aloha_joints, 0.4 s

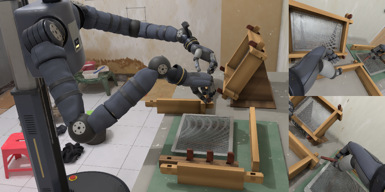R joints 23 30 -11 110 30 -66 14, 614 -243 923, 34 13 -93, 92 13 36, 0, tips 15 37 125, 16 55 126, 7 45 64, -10 41 58, -21 41 53. L joints 63 34 -70 82 -85 32 -145, 631 11 939, -17 -80 -57, -98 21 0, 24, tips 15 -28 124, 21 -67 125, 4 -67 125, -13 -67 122, -28 -69 109. Torso joints 663. Camera 472 -1287 1413, -7 91 -41, 100 4 -8
[1.099, 0.600, -1.214, 1.428, -1.476, 0.563, -2.524, 0.25, 0.015, -0.028, 0.124, 0.021, -0.067, 0.125, 0.004, -0.067, 0.125, -0.013, -0.067, 0.122, -0.028, -0.069, 0.109, 0.408, 0.531, -0.191, 1.914, 0.522, -1.149, 0.251, 0.00, 0.015, 0.037, 0.125, 0.016, 0.055, 0.126, 0.007, 0.045, 0.064, -0.010, 0.041, 0.058, -0.021, 0.041, 0.053, 0.663]

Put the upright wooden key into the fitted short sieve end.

[1.100, 0.600, -1.214, 1.427, -1.476, 0.564, -2.523, 0.25, 0.015, -0.027, 0.124, 0.021, -0.067, 0.125, 0.004, -0.066, 0.125, -0.013, -0.067, 0.122, -0.028, -0.069, 0.109, 0.413, 0.587, -0.250, 1.940, 0.545, -1.068, 0.101, 0.00, 0.016, 0.045, 0.122, 0.017, 0.046, 0.123, 0.007, 0.045, 0.064, -0.010, 0.042, 0.057, -0.021, 0.041, 0.053, 0.663]
